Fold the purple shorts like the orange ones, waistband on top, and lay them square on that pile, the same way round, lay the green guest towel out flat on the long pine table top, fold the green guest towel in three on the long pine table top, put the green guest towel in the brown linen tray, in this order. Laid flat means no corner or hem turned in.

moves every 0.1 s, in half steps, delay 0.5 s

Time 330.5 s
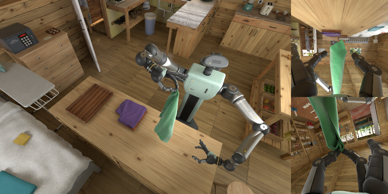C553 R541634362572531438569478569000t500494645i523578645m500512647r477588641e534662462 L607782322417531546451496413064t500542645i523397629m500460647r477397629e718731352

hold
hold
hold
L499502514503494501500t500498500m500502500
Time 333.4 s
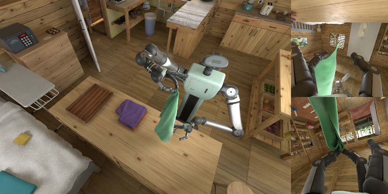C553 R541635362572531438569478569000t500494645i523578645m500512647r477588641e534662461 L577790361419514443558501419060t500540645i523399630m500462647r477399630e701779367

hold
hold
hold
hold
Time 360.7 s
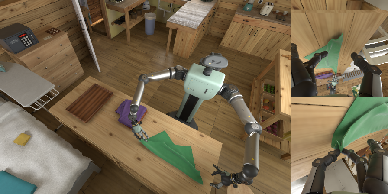C553 R494809360526580446584453472000t500494645i523578645m500511647r477588641e502724467 L634797278448585506450475417061t500540645i523398629m500462646r477398630e695721347

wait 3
L502494512503494498500t500497500m500503500
L503490521506486494500t500495500m500505500
L503484530508478493500
L504482537510474492500t500495500m500505500
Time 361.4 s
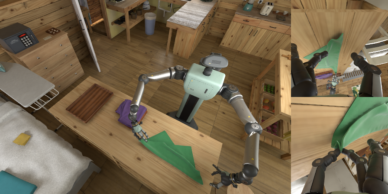C553 R494809360526580446584453472000t500494645i523578645m500511647r477588641e502724467 L634797278448585506450475417061t500540645i523398629m500462646r477398630e695721347

L506482540510470492500t500495500m500504500
L504484541511470491500t500495500m500504500
L503486539511470491500t500497500m500504500
L498486538510472492500t500491498i500504503m500513497r500503503
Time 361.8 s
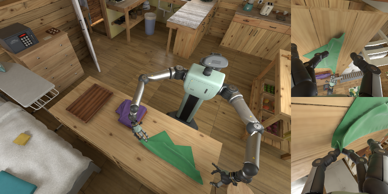C553 R494810360526580446584453472000t500494645i523578645m500511647r477588641e502724467 L634796280450587505455479413055t500538645i523398629m500464646r477398630e698720347

L497488536510472492500t500498500i500499500m500502500r500500499
L500490537511470491500t500495499i500501501m500506499r500501501
L497492536511470491500t500502501i500498499m500495502r500499499
L495494537511472491500r500496497e495494498
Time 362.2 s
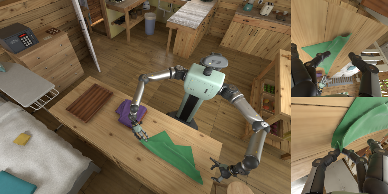C553 R494809360526580446584453472000t500494645i523578645m500511647r477588641e502724467 L635792288455589501475488404046t500533645i523398629m500469646r477398630e709720349

L494494535511472491500r500497497
L495496537511470491500e490486499
L494498535511470491500e490480499
L494494535510470490500
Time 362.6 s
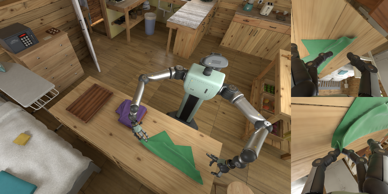C553 R494809360526580446584453472000t500494645i523578645m500511647r477588641e502724467 L635790296461592498497497400036t500528644i523398630m500475645r477400632e714720351

L492492534510470490500e485476497
L492496534511472491500e483474498
L491494533510472492500e480474497
L492498534510470492500e477476496
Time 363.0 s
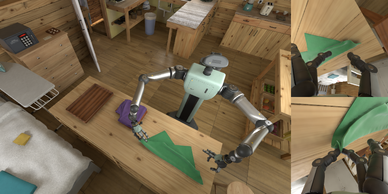C553 R494810360526580446584453472000t500494645i523578645m500511647r477588641e502724467 L634790303468595498519504402041t500530645i523397629m500471647r477397629e715718351

L490498535510470492500e476476497
L489500534508470493500e477480499
L488502532506470494500e478482498
L486504533506468494500
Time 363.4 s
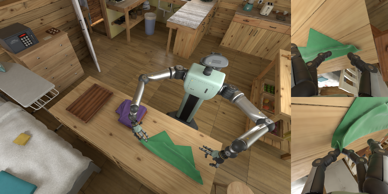C553 R494810360526580446584453472000t500494645i523578645m500511647r477588641e502724467 L632789310474597499541509409041t500530645i523397629m500471647r477397629e713713351

L485508531504468495500
L484514534504468495500e476496495
L483514535504468495500e471486498
L483512532503468494500
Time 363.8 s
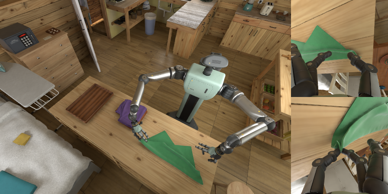C553 R494810360526580446584453472000t500494645i523578645m500511647r477588641e502724467 L630789317480598499561512422041t500530645i523397629m500471647r477397629e709708351

L482516533504468495500
L480520534504470495500
L481524536504468495500e462500494
L480524534504468495500e460492497
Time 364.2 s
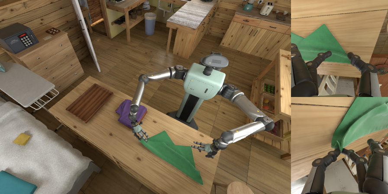C553 R494809360526580446584453472000t500494645i523578645m500511647r477588641e502724467 L626792324484599498579511439041t500530645i523397629m500471647r477397629e706706351

L479524532503468496500
L480528534504468495500
L477528533504470495500
L476528531504470495500
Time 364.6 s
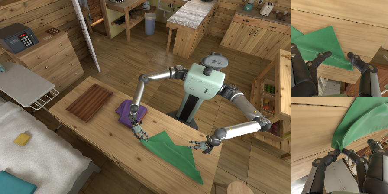C553 R494809360526580446584453472000t500494645i523578645m500511647r477588641e502724467 L622796331489599498591509460041t500530645i523397629m500471647r477397629e700706350

L482522526503474496500
L488514520501482497500
L495508512
L500502504500498500500
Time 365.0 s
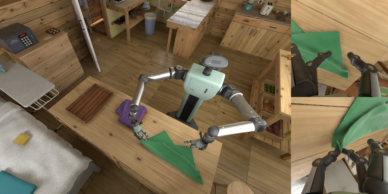C553 R494809360526580446584453472000t500494645i523578645m500511647r477588641e502724467 L617802338493600499598506483041t500530645i523397629m500471647r477397629e693707349

hold
hold
hold
L503498501
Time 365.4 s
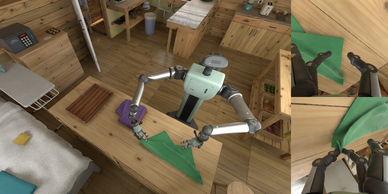C553 R494810360527580446584453472000t500494645i523578645m500511647r477588641e502724467 L613807343496600499600504500041t500530645i523397629m500471647r477397629e686710348

L503498498
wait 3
L503508501
L503518501e492506498
L504530503
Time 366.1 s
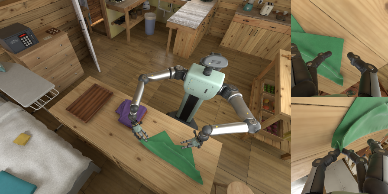C553 R494810360527580446584453472000t500494645i523578645m500511647r477588641e502724467 L613807343496600500600504501041t500530645i523397629m500471647r477397629e685710348

L504538503
L504542503
L504540503
L505540502
L504538503
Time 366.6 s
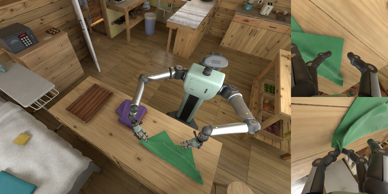C553 R494809360527580446584453472000t500494645i523578645m500511647r477588641e502724467 L614809342496600500600504501041t500530645i523397629m500471647r477397629e685711348

L504530503
L504522503
L504512503
hold
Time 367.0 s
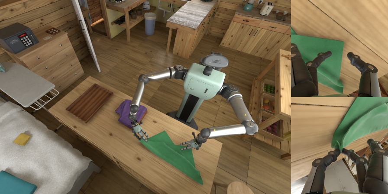C553 R494810360527580446584453472000t500494645i523578645m500511647r477588641e502724467 L614818343497600500600503500041t500530645i523397629m500471647r477397629e684716347

hold
Lt500496500m500504500
Lt500495500m500505500
Lt500495500
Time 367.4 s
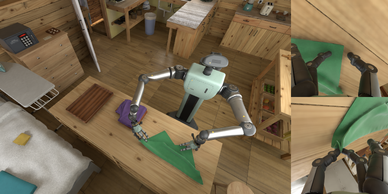C553 R494810360526580446584453472000t500494645i523578645m500511647r477588641e502724467 L614825343497600500600503501041t500530645i523397629m500471647r477397629e683720347

Lt500495500m500505500
L503500501t500495500m500505500
Lt500495500m500505500
Lt500495500m500505500
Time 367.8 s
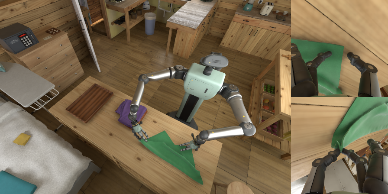C553 R494809360526580446584453472000t500494645i523578645m500511647r477588641e502724467 L614825343496600499600504501039t500529645i523397629m500472647r477397629e683721347

Lt500495500m500505500
Lt500495500m500505500
Lt500495500m500505500
Lt500495500m500505500
